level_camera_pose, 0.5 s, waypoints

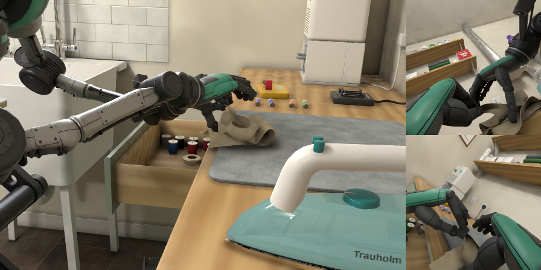R 65 249 948, 46 76 46, 54 -65 53, 84, tips 16 -3 125, 21 96 125, 4 96 125, -13 97 122, -28 97 106. L 52 240 982, 79 22 -57, -18 97 14, 0, tips 23 -42 125, 17 -52 126, 5 -44 122, -13 -47 121, -28 -49 109. Camera 471, 1 31 95, 100 -3 0
R516562487546576546554435553084t500500500i500500500m500500500r500500500l500500500 L513560495579522443482597514000t500500500i500500500m500500500r500500500l500500500

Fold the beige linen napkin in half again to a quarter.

R518563489547575546553434553083t498501499l500499501 L513560496579522443482597514000t495479490i503516494m500501500l500499500
